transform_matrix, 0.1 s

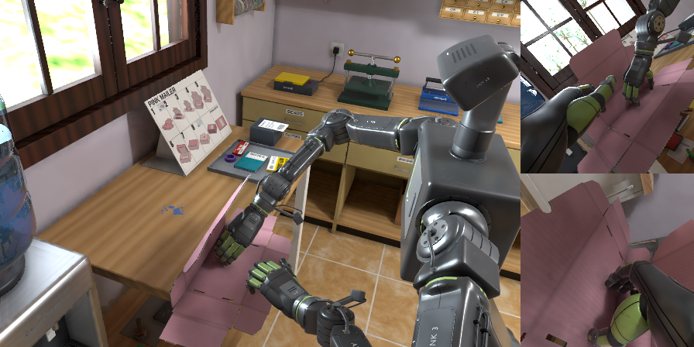R 517 -31 839, 50 -1 -87, 5 100 1, 69, tips 16 5 124, 20 88 126, 4 89 125, -12 90 122, -27 91 109. L 359 166 926, 47 -33 -82, -67 47 -58, 0, tips 65 -95 80, 23 -80 105, 5 -84 111, -13 -79 106, -31 -69 91. Base. Camera 219 821 1644, 22 -83 -52, -96 -29 5
right matrix: -0.865 0.049 0.499 0.517 0.049 0.999 -0.012 -0.031 -0.499 0.014 -0.867 0.839; gripper: 0.069; thumb: 0.016 0.005 0.124; index: 0.020 0.088 0.126; middle: 0.004 0.089 0.125; ring: -0.012 0.090 0.122; little: -0.027 0.091 0.109
left matrix: -0.570 -0.671 0.474 0.359 -0.822 0.467 -0.327 0.166 -0.002 -0.575 -0.818 0.926; gripper: 0.000; thumb: 0.065 -0.095 0.080; index: 0.023 -0.080 0.105; middle: 0.005 -0.084 0.111; ring: -0.013 -0.079 0.106; little: -0.031 -0.069 0.091
base: 0.000 0.000 0.000

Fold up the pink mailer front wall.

right matrix: -0.895 0.041 0.444 0.517 0.037 0.999 -0.016 -0.031 -0.445 0.002 -0.896 0.834; gripper: 0.070; thumb: 0.016 0.004 0.124; index: 0.021 0.089 0.126; little: -0.027 0.092 0.108
left matrix: -0.570 -0.672 0.473 0.360 -0.822 0.467 -0.327 0.167 -0.001 -0.575 -0.818 0.925; gripper: 0.001; middle: 0.005 -0.085 0.111
